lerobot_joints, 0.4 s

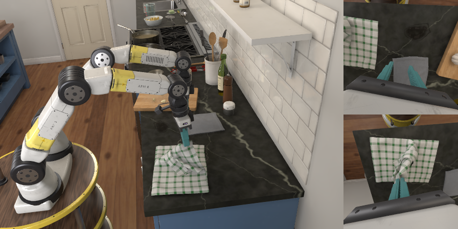R joints -7 32 1 77 -9 66 2, 691 -106 154, 10 3 -99, -15 99 2, 2. L joints 4 43 6 60 -14 76 -8, 730 198 121, 0 0 -100, 20 98 1, 49. Camera 582 -1185 939, 5 86 -51, 99 -10 -7
{"right_j1.pos": -7.2, "right_j2.pos": 32.4, "right_j3.pos": 0.8, "right_j4.pos": 76.9, "right_j5.pos": -9.2, "right_j6.pos": 65.8, "right_j7.pos": 2.4, "right_grip.pos": 2, "left_j1.pos": 3.6, "left_j2.pos": 43.4, "left_j3.pos": 5.7, "left_j4.pos": 60.4, "left_j5.pos": -13.8, "left_j6.pos": 76.4, "left_j7.pos": -7.6, "left_grip.pos": 45}

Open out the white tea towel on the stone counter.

{"right_j1.pos": 2.5, "right_j2.pos": 23.9, "right_j3.pos": 4.9, "right_j4.pos": 85.4, "right_j5.pos": -7.4, "right_j6.pos": 61.3, "right_j7.pos": -20.0, "right_grip.pos": 1, "left_j1.pos": -2.1, "left_j2.pos": 47.5, "left_j3.pos": 5.7, "left_j4.pos": 56.0, "left_j5.pos": -13.9, "left_j6.pos": 77.2, "left_j7.pos": -2.3, "left_grip.pos": 45}
